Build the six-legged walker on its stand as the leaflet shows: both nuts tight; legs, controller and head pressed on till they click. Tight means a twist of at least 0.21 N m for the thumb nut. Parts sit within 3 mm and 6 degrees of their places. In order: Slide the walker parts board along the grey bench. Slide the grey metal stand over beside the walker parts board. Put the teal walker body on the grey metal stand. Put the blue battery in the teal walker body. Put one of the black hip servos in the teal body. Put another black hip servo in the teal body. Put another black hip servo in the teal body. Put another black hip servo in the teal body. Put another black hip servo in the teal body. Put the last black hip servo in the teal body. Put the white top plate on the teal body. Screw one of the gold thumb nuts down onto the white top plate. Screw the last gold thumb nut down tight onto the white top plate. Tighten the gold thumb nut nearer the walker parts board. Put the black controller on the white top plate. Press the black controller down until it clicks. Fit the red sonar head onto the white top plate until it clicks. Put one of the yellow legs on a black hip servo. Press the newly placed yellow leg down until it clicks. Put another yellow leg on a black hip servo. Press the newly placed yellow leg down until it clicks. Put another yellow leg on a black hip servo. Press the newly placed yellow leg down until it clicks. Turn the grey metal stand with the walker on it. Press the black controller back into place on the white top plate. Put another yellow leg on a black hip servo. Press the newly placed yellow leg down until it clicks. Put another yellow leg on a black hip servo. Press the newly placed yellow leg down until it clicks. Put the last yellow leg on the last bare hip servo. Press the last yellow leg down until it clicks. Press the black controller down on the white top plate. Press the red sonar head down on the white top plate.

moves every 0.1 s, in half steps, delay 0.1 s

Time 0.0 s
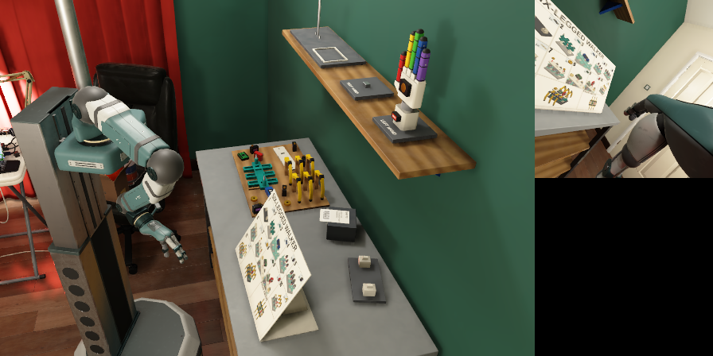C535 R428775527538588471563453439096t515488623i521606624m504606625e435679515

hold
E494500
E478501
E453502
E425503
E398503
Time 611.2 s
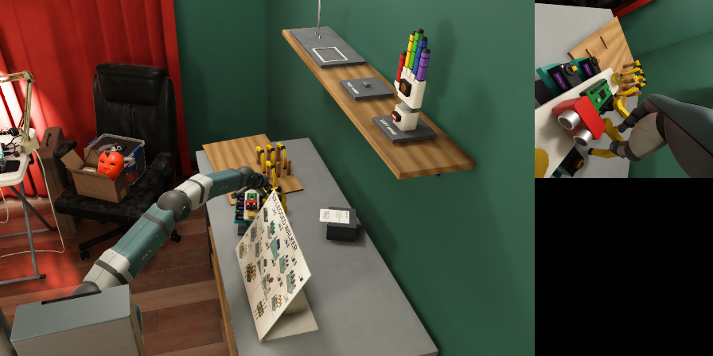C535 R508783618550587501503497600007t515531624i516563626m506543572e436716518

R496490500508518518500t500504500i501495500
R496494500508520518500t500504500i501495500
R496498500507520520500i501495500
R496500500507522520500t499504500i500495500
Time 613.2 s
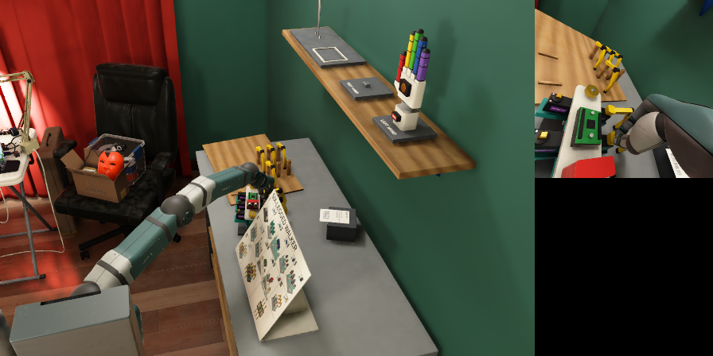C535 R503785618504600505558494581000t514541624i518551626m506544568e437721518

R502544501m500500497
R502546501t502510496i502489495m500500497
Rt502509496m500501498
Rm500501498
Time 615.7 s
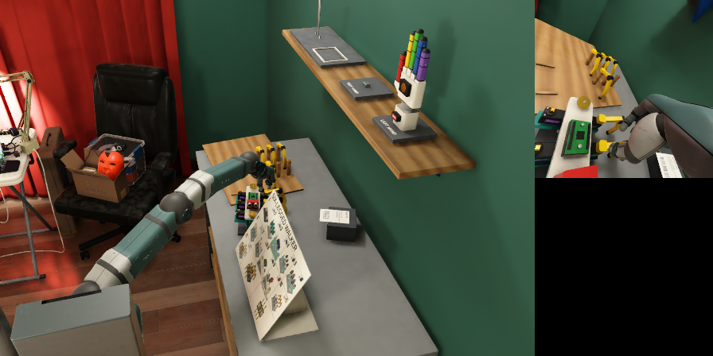C535 R503774619503600504558495581014t515526624i515567625m506544574e437718518

B525500498
B530500497
B536500497
B542500497
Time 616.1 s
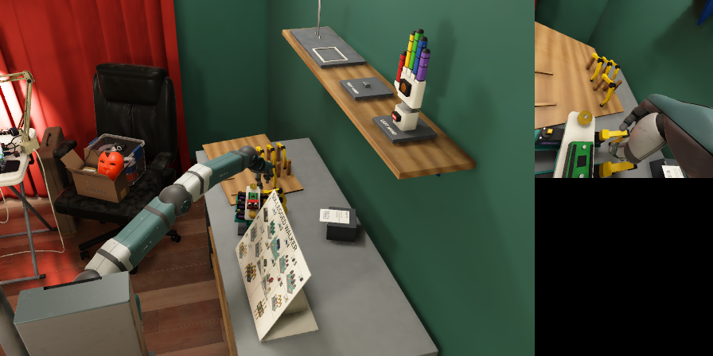C535 R501774629503600504558495581014t515526624i515567625m506544574e435718528

B547500496
B551500496
B556500496
B560500495
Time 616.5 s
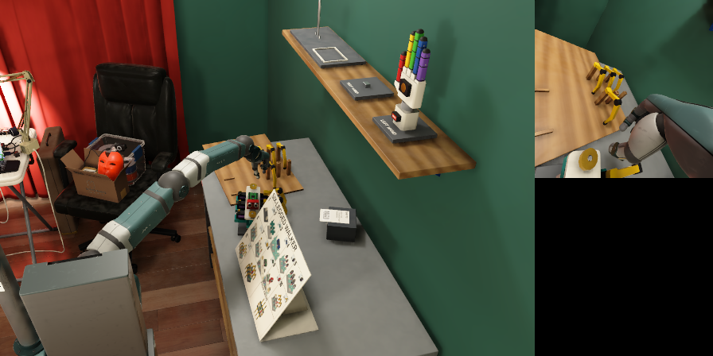C535 R497774648503600504559495581014t515526624i515567625m506544574e430718546

B564500495
B566499495
B570499494
B572500495
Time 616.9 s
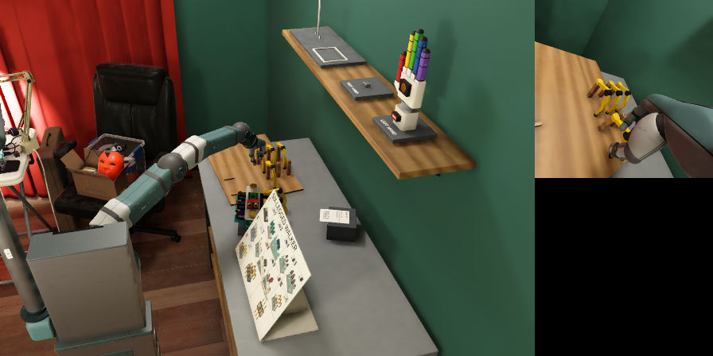C535 R494774673503600504561495579014t515526624i515567625m506544574e425718572

B573500497
B574500495
B574499494
B574499494
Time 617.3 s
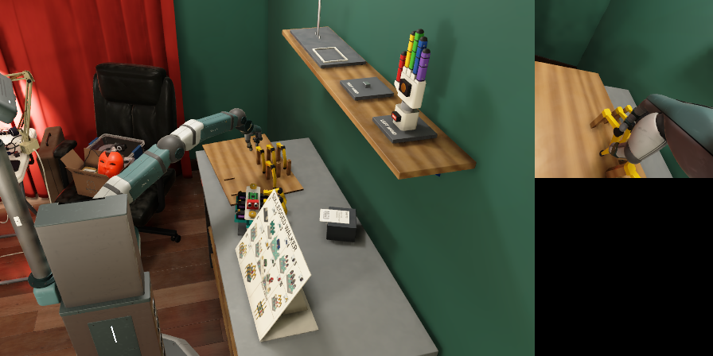C535 R489774703503600504561495579014t515526624i515567625m506544574e419718602

B574499495
B573500496
B571500496
B569500495
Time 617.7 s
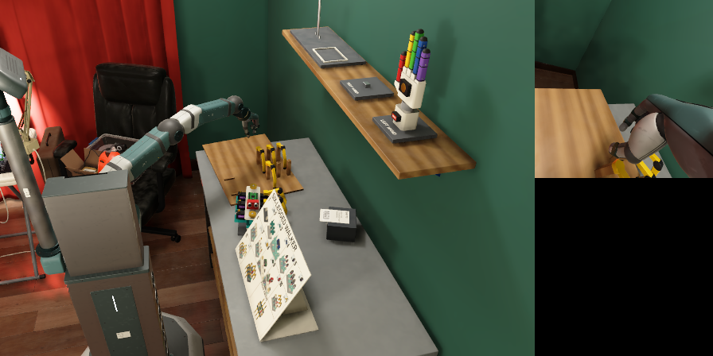C535 R485775732503600504563495578014t515526624i515567625m506544574e413718632

B566499494
B562500495
B559500497
B555500497
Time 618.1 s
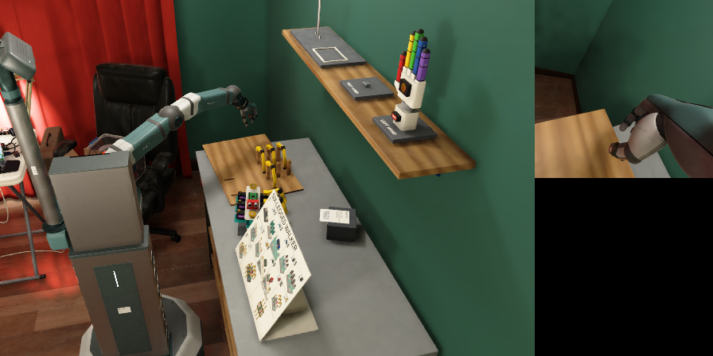C535 R482775757503600504564495577014t515526624i515567625m506544574e409718659

B550500496
B545500496
B540500496
B535500497
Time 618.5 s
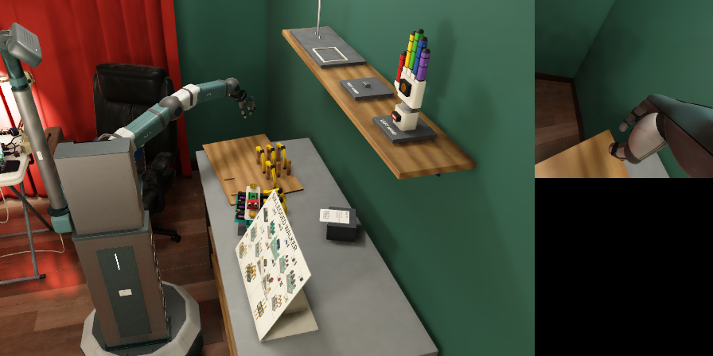C535 R480775777503600504565495576014t515526624i515567625m506544574e405718681

B529500498
B523500498
B517500499
B510500499
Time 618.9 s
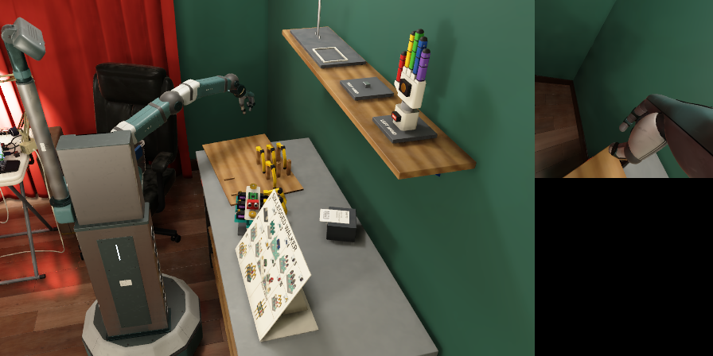C535 R479775787503600504565495576014t515526624i515567625m506544574e404718693

hold
hold
hold
hold
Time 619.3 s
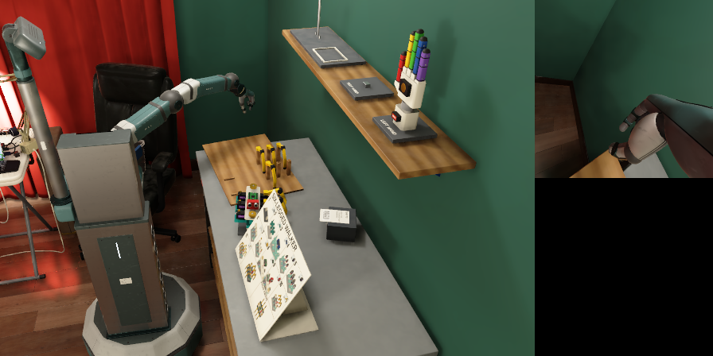C535 R479774788503600504565495576014t515526624i515567625m506544574e403718695

R506500483500502500500
R509500460500504500500
R514498440498506499500
R517498429498506499500
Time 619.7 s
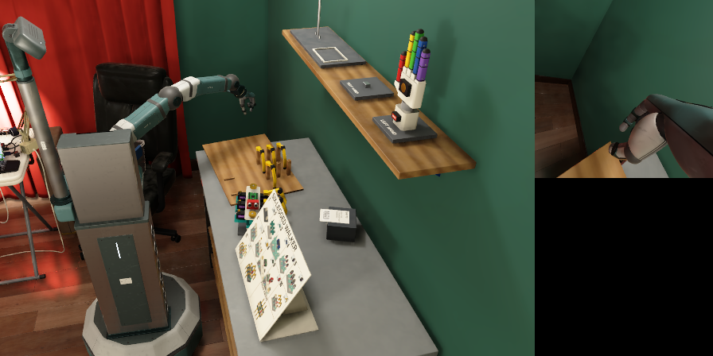C535 R480775783504600504567495574014t515526624i515567625m506544574e403713693

R521500415498508499500
R525500403498510499500
R527498398498510499500
R529498399496510498500
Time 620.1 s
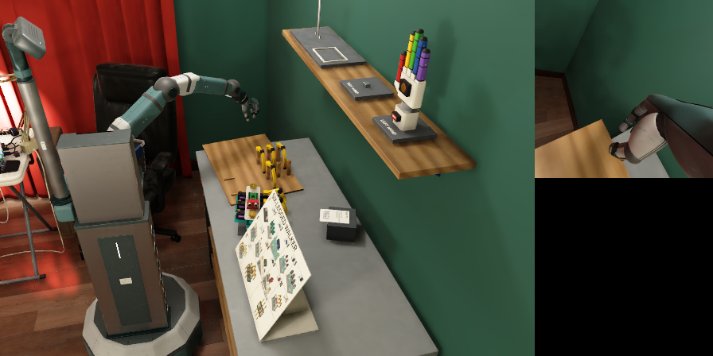C535 R485774765505600503571495570014t515526624i515567625m506544574e403699684

R529500399496512500500
R527500398497512501500
R527500398498512499500
R527500398496512498500
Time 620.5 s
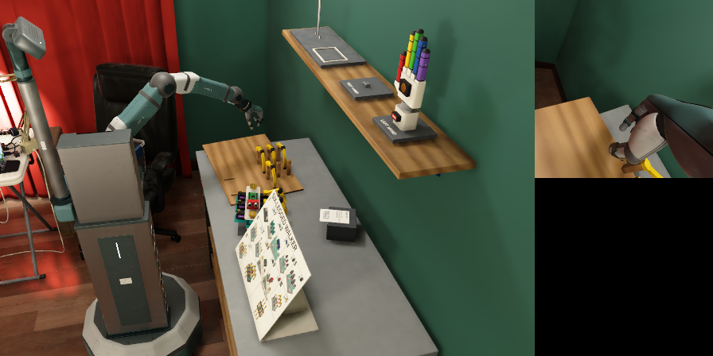C535 R490774743506600501577495563014t515526624i515567625m506544574e403690674

R527500398496512500500
R527500398496514500500
R529500399498514499500
R529500399498514499500
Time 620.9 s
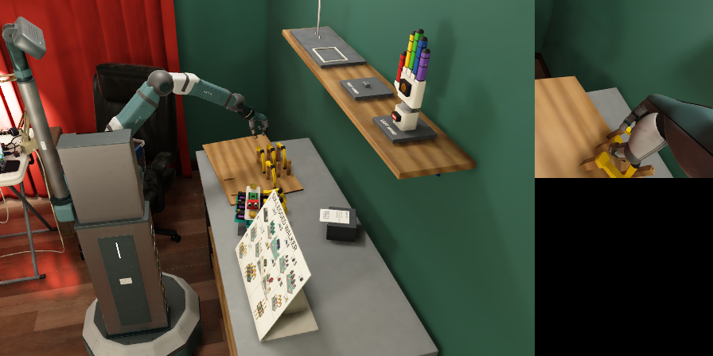C535 R496774722506600498583496556014t515526624i515567625m506544574e403684665

R528500396496514498500
R528498396496514500500
R527500398497514501500
R526500402498514499500
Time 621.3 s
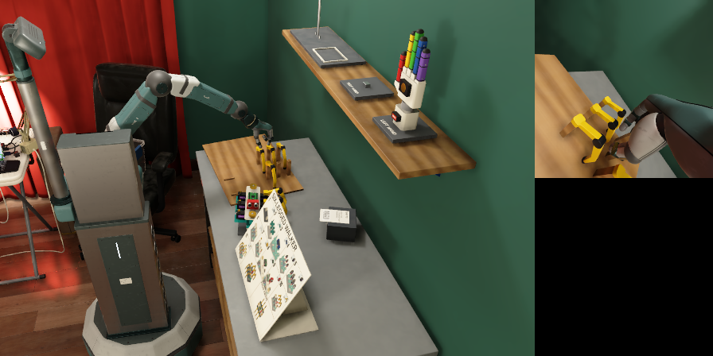C535 R502774700507600496588496547014t515526624i515567625m506544574e403681657

R523500412498512499500
R520502428498510499500
R513516453497506501500
R506526477
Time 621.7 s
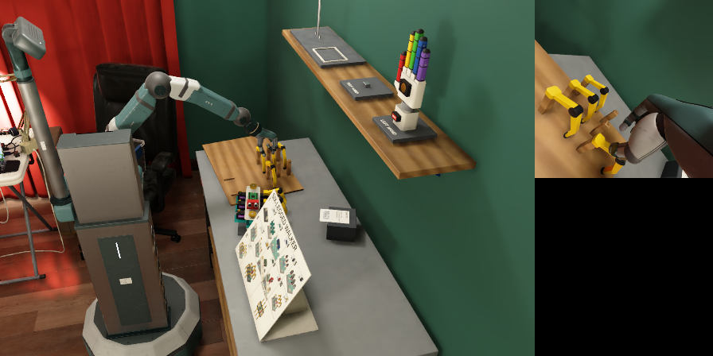C535 R506775684507600494592496539014t515526624i515567625m506544574e404679650

R503518493
R501506498
hold
hold
hold
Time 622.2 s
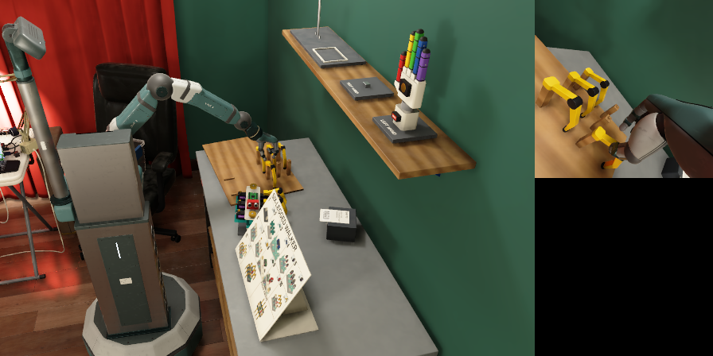C535 R506778682506600493592497539014t515526624i515567625m506544574e406681650

R503512497503502499500
R503524497503504499500
R503530497502504501500
R503530499
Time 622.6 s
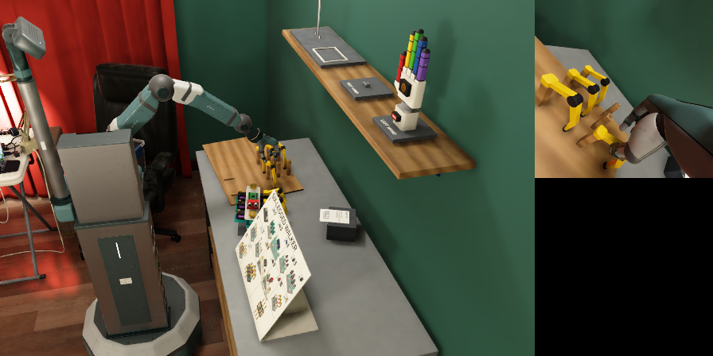C535 R507782682506600494593496537014t515526624i515567625m506544574e407682650

R500528500
R500524500
R500512500
hold
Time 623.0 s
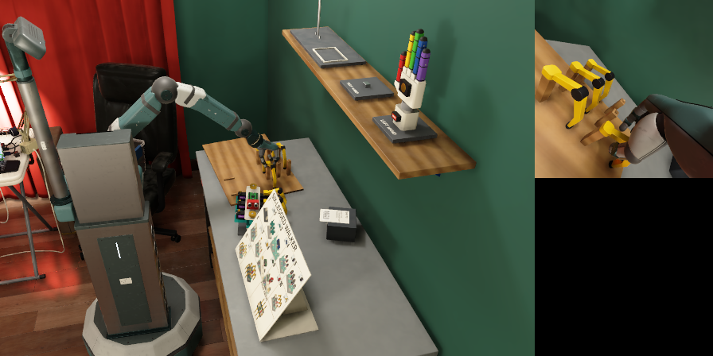C535 R507787682506600495593496536014t515526624i515567625m506544574e409684651

hold
R500500500t500505500i500497500
hold
Rt500505500i500497500
Rt500505500i500496500
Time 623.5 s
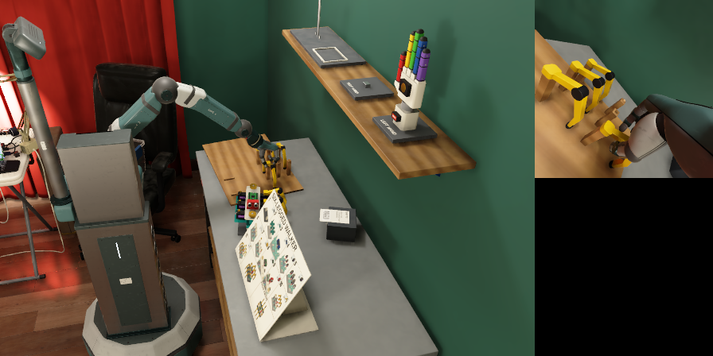C535 R507787682506600495593496537010t515530624i515565625m506544574e410684651

Rt500504500
Rt500504500i500496500
Rt500504500i501496500
Rt500505500i501496500
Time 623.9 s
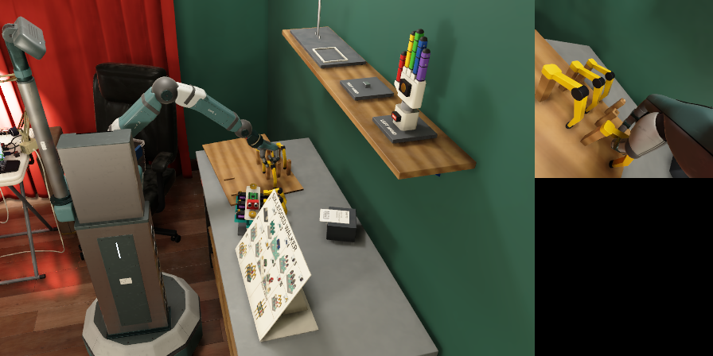C535 R507787682506600495593496537003t515535625i515561625m506544574e410684651

Rt500501500i500499500
Rm500500499
Rt500500499i500500499m500500498
Rt500501499
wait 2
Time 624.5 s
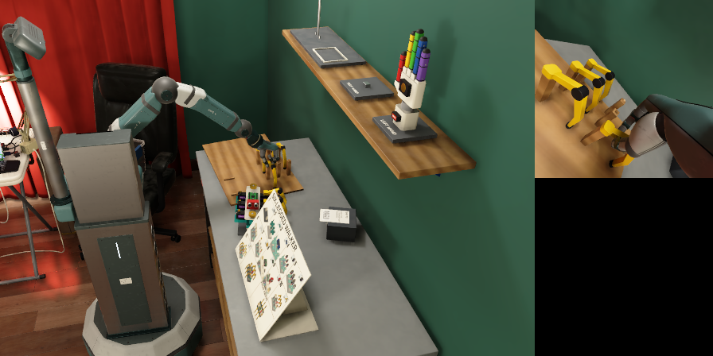C535 R507787682506600495593496537002t515535624i516561625m506544573e410684651

hold
R500490500
R500482500
R500478500
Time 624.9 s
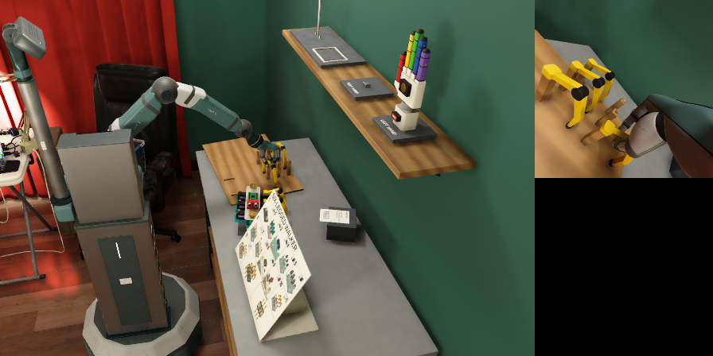C535 R507787682506600494593496537002t515536624i516561625m506544573e409684651

R500478500
hold
R500496500
hold
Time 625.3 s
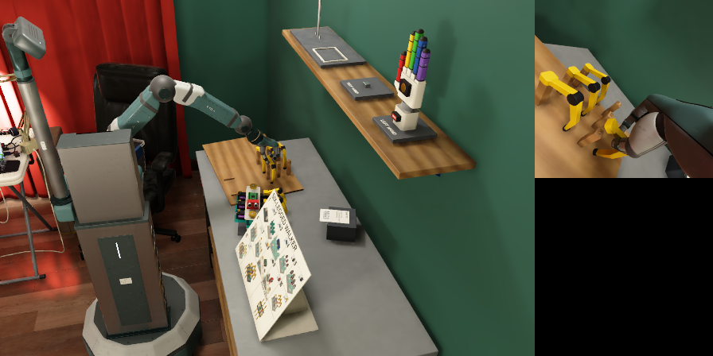C535 R507783682506600495593496537002t515536624i516561625m506544573e408683650

hold
Rt501503499i500497499
R500496500t502513496i502488497m500500498
R500482500t503523491i504478492m500500497
R500464500t503529487i505473487m500500497
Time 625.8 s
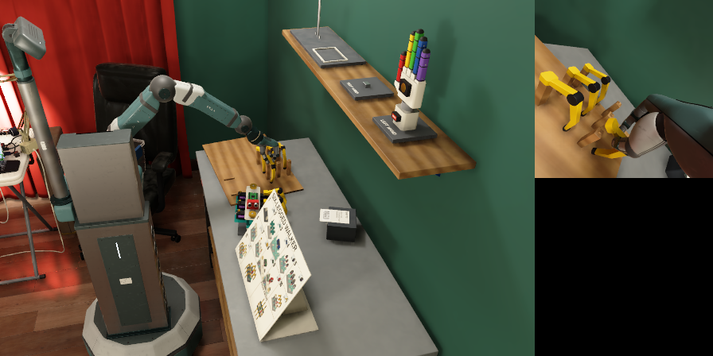C535 R507782682506600494593496537000t516537624i516560625m506544572e408683650

R498446499i503473486m500500497
R498434499t504528487i502472486m500500497
R500424500t506528487m500500497
R500418500i504473487m500500497
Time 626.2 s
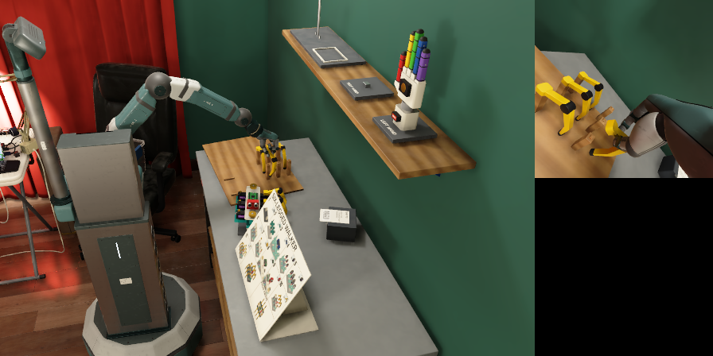C535 R507772682506600495593496536000t514538624i517558625m507544568e404679649

R500422500
R500430500m500500497
R500446500
R500460500
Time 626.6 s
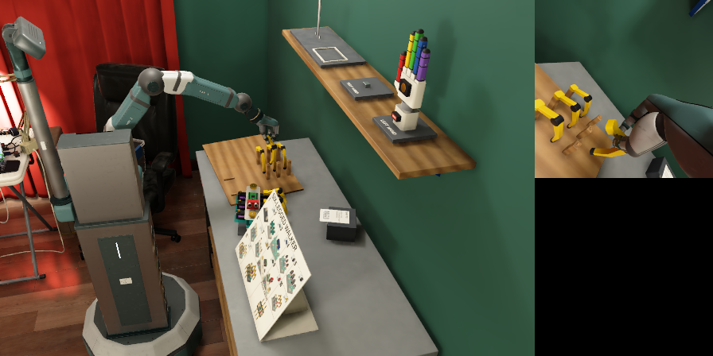C535 R507756682506600495593496536000t514538624i516558625m507544565e399674647

R500480500t506528486m500501499
hold
hold
hold
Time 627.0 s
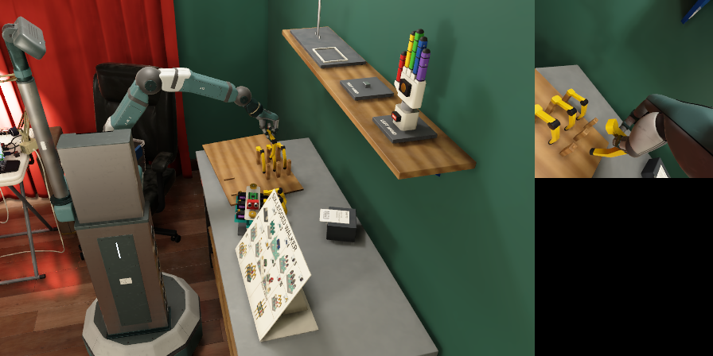C535 R507750682506600494593496536000t515538624i516559625m507545563e397673647

hold
B499500500
B495500500
R500498500 B488500501
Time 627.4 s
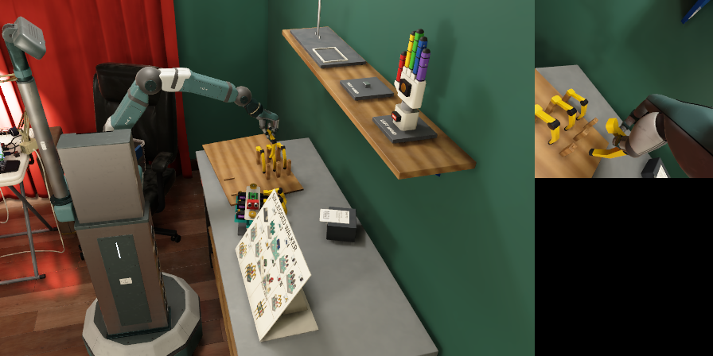C535 R507750682506600494593496536000t515539623i516559625m507545563e397673647

B482500501
B476500502
B470500503
B464500503
